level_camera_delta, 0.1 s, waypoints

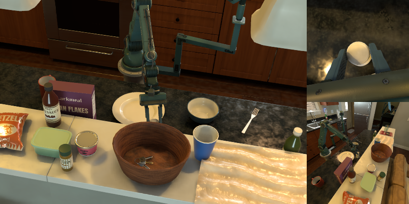R 65 1294 1328, 10 81 -58, -98 0 -18, 43. Camera 2308, 3 66 75, 100 -5 0

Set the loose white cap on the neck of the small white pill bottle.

R500500500501500500519
